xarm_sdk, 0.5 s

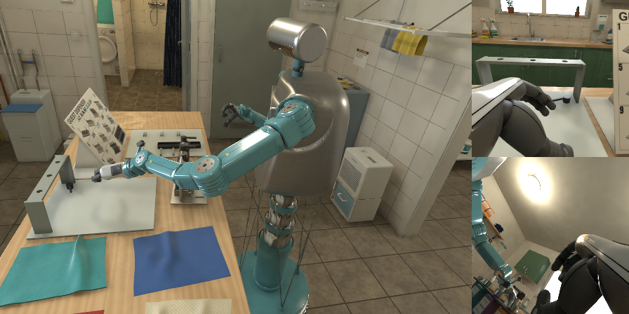R 332 -189 204, 40 84 -37, 16 33 93, 22, tips 17 21 106, 17 73 108, 6 44 74. L 686 221 92, 45 -54 -71, -80 -59 -6, 59, tips 15 -10 124, 24 -84 125, 7 -84 125. Base. Camera 143 1079 740, 7 -87 -49, -99 -13 8
right.set_servo_cartesian([332.2, -189.3, 203.9, 111.9, -0.1, 154.1])
right.set_gripper_position(196)
right.move_thumb(16.9, 20.9, 106.2)
right.move_index(16.7, 72.5, 108.0)
right.move_middle(6.3, 43.7, 74.1)
left.set_servo_cartesian([686.2, 220.7, 92.1, -174.9, -44.3, -57.2])
left.set_gripper_position(523)
left.move_thumb(15.2, -9.9, 124.4)
left.move_index(24.0, -84.1, 125.4)
left.move_middle(6.8, -83.8, 125.1)
base.move(0.0, 0.0, 0.0)

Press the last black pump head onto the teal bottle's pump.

right.set_servo_cartesian([332.1, -189.4, 203.9, 111.8, -0.1, 154.1])
right.set_gripper_position(197)
right.move_thumb(16.8, 20.9, 106.2)
right.move_index(16.7, 72.5, 107.9)
right.move_middle(6.3, 43.7, 74.2)
left.set_servo_cartesian([690.8, 222.7, 87.1, -175.7, -45.0, -54.0])
left.set_gripper_position(525)
left.move_thumb(15.3, -10.4, 124.4)
left.move_index(24.0, -83.9, 125.4)
left.move_middle(6.8, -84.1, 125.1)
base.move(0.1, 0.0, 0.0)
